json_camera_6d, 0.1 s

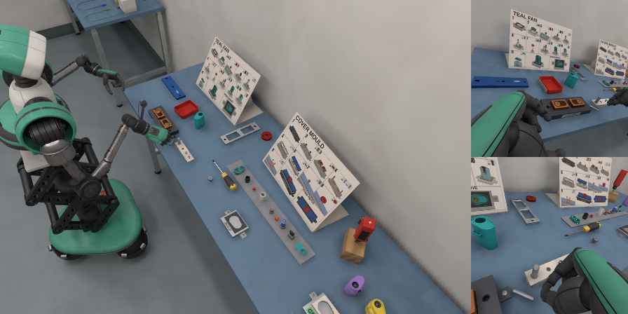R -333 -88 1573, 11 30 95, 95 24 -19, 0, tips 16 42 123, 17 52 125, 6 45 63, -10 43 56, -22 42 51. L -611 -343 1678, 36 93 -1, -89 34 -29, 30, tips 15 -16 125, 15 -78 125, 6 -44 75, -10 -40 66, -22 -39 60. Base. Camera 1237, 1 -63 -77
{"right": {"position": [-0.333, -0.088, 1.573], "rotation": [0.286, -0.924, 0.255, 0.952, 0.243, -0.189], "gripper": 0.000, "thumb": [0.016, 0.042, 0.123], "index": [0.017, 0.052, 0.125], "middle": [0.006, 0.045, 0.063], "ring": [-0.010, 0.043, 0.056], "little": [-0.022, 0.042, 0.051]}, "left": {"position": [-0.611, -0.343, 1.678], "rotation": [0.271, -0.113, -0.956, -0.892, 0.343, -0.294], "gripper": 0.030, "thumb": [0.015, -0.016, 0.125], "index": [0.015, -0.078, 0.125], "middle": [0.006, -0.044, 0.075], "ring": [-0.010, -0.040, 0.066], "little": [-0.022, -0.039, 0.060]}, "base": [0.000, 0.000, 0.000]}

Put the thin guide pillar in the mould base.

{"right": {"position": [-0.333, -0.088, 1.573], "rotation": [0.286, -0.924, 0.254, 0.952, 0.242, -0.189], "gripper": 0.010, "thumb": [0.015, 0.023, 0.126], "index": [0.015, 0.074, 0.128], "middle": [0.006, 0.046, 0.066], "ring": [-0.010, 0.043, 0.058], "little": [-0.022, 0.041, 0.051]}, "left": {"position": [-0.611, -0.343, 1.678], "rotation": [0.271, -0.113, -0.956, -0.892, 0.343, -0.293], "gripper": 0.030, "thumb": [0.015, -0.016, 0.125], "index": [0.015, -0.078, 0.125], "middle": [0.006, -0.044, 0.075], "ring": [-0.010, -0.040, 0.067], "little": [-0.021, -0.039, 0.060]}, "base": [0.000, 0.000, 0.000]}
